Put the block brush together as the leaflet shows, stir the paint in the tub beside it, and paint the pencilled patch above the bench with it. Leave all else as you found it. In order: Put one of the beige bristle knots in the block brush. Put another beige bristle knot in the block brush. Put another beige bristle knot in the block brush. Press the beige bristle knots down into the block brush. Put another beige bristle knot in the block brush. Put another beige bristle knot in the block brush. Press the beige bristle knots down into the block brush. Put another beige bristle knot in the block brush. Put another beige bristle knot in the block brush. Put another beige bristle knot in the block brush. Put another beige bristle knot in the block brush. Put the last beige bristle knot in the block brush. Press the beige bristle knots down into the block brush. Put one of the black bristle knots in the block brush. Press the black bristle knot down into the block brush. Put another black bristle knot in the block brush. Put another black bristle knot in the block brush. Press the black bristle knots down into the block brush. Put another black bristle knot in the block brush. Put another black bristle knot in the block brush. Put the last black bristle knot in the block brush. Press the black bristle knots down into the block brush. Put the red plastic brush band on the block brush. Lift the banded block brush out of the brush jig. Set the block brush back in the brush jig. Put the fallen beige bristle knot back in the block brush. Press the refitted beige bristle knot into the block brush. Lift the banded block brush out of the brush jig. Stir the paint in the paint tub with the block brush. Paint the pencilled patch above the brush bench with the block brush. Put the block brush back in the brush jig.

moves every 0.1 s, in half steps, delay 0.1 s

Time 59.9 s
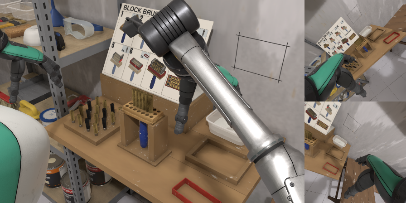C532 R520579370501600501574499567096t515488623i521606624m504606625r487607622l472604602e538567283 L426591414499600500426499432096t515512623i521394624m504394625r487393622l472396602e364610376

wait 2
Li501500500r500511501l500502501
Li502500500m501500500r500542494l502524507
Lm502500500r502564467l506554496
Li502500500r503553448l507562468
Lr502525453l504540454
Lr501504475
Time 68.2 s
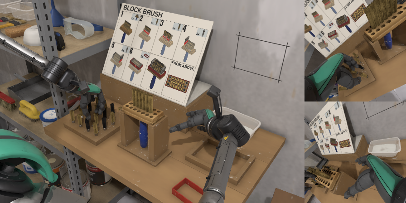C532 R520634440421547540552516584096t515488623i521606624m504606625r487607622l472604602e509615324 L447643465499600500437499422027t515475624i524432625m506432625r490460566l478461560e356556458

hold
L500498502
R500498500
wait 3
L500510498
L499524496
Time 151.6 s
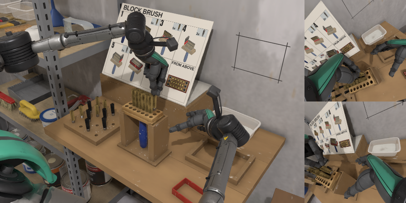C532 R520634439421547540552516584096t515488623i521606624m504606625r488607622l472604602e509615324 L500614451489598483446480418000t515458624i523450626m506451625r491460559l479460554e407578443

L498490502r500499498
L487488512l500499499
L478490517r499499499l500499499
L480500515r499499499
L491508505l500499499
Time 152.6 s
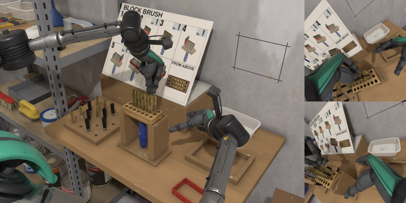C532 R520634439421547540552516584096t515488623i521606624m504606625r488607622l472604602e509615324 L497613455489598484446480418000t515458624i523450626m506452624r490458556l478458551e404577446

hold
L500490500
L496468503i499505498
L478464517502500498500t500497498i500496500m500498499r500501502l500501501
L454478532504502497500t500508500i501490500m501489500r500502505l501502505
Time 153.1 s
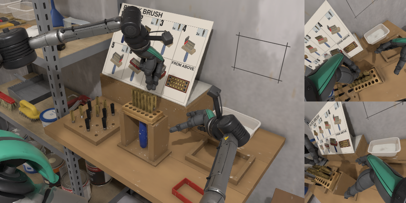C532 R520634440421547540552517584096t515488623i521606624m504606625r488607622l472604602e509615324 L495609456489598484446480418000t515458623i524450626m506451625r490457556l478458551e402576447

L439488544505502495500t500515501i500484500m500487501r500504507l500501506
L434490549505504495500t500516501m500486501r500502508l501502507
L430494552505504495500i500491500m500490501e423504542
L426500554506504497500
L425504556508504497500l500500501
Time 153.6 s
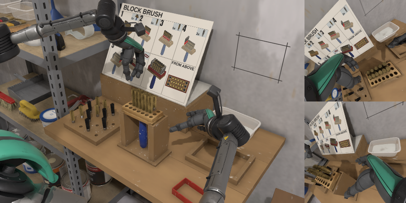C532 R520634440421547540552517584096t515488623i521606624m504606625r488607622l472604602e509615324 L480607468492599489443486419023t515473624i524434625m506434625r490460565l479461559e388577456

L425512556507504495500r500500501
L426520554505504495500
L428530554505504495500e415518515
L430538552505504495500
L434546547506504497500
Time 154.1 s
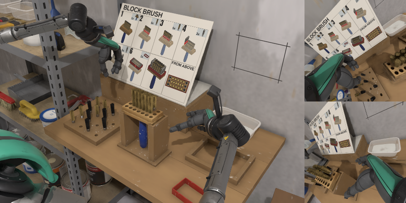C532 R520634440421547540552517584096t515488623i521606624m504606625r488607622l472604602e509615324 L461612483497600495440494420026t515474624i524433625m506433625r490460566l479461559e365582463

L441560540506504497500
L448570535505502495500
L457578528504502497500
L467578523
L476578513e473520495
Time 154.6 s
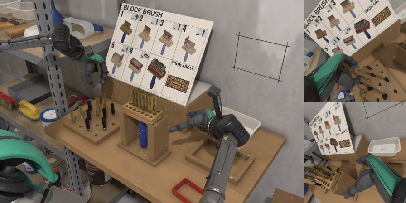C532 R520634440421547540552517584096t515488623i521606624m504606625r488607622l472604602e509615324 L446632493499600500437499422026t515474624i524433625m506433625r490460566l479461559e346591463

L483576506
L490566503
L496556501
L498548500
L500540500
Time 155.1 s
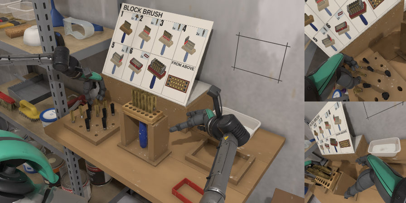C532 R520634440421547540552517584096t515488623i521606624m504606625r488607622l472604602e509615324 L444648494499600500437499422026t515474624i524433625m506433625r490460566l479461559e343595462

L500526500
L500516500
L498506500
hold
hold
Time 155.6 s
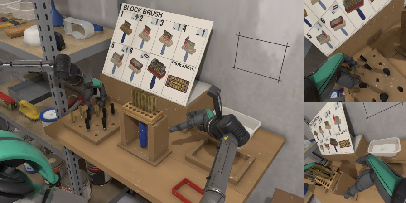C532 R520634440421547540552517584096t515488623i521606624m504606625r488607622l472604602e509615324 L444653494499600500438499422026t515474624i524433625m506433625r490460566l479461559e343597462

Lt500499501i500503500m500503500
Lt500496501i500505500m500505500
Li500505500m500505500
Lt500495500i500505500m500506500
Lt499494500i500505500m500506500
Lt499494500i500505500m500506500
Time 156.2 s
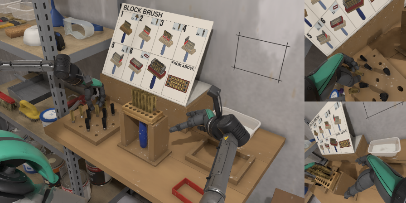C532 R520634440421547540552517584096t515488623i521606624m504606625r488607622l472604602e509615324 L444653494499600500438499422013t515468625i524440626m506440626r490460566l479461559e343597462

Lt500495500i500506500m500506500
Lt500494500i500506500m500506500
Lt500497499i499501499m500502499
Lt501492497i499502498m500502498r500500499
Lt501487495i498503498m499504497r500500497l500500497
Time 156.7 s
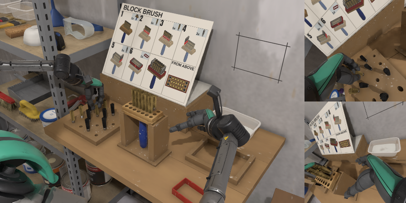C532 R520634440421547540552517584096t515488623i521606624m504606625r488607622l472604602e509615324 L444653494499600500438499422007t515466625i524444626m506444626r490460566l479461559e343597462

Lt501486495i499506498m499505497l501500497
Lt501488496m499506497r500500497
Lm500506497r500500497l501499498
Li498507498l500500498
L500498500r500500497l500500498
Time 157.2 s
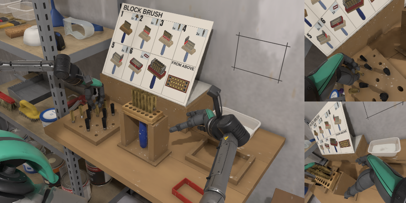C532 R520634440421547540552517584096t515488623i521606624m504606625r488607622l472604602e509615324 L444653494499600500438499422004t515463624i525443626m506445625r490460562l479460556e343597462

L500492500m500505498r500500497l500500498
L500484500
L502472500t500489497r500499497l500499498
L502460498e500482502
L501448496
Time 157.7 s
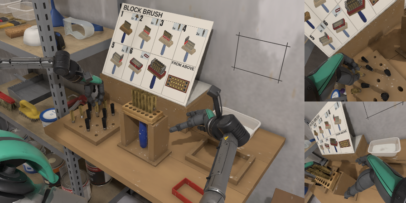C532 R520634440421547540552517584096t515488623i521606624m504606625r488607622l472604602e509615324 L444649494499600500438499422005t515464624i524443626m506445625r490460558l479460553e343596462

L501440494r499499499l500499499
L504434487
L506426481
L508424471500504500500r500499499l500499499
L511428462502508500500e506472503
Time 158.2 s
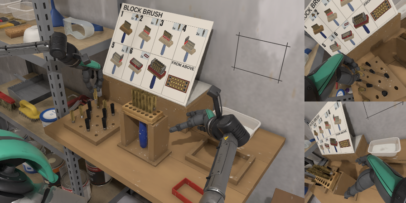C532 R520634440421547540552517584096t515488623i521606624m504606625r487607622l472604602e509615324 L445632491499600500437500422005t515464624i524443626m506445625r490459557l478459552e344591463

L515436460502520502500
L517444457504530501500
L518452453506534501500
L520456451506536501500
L523458449504536501500
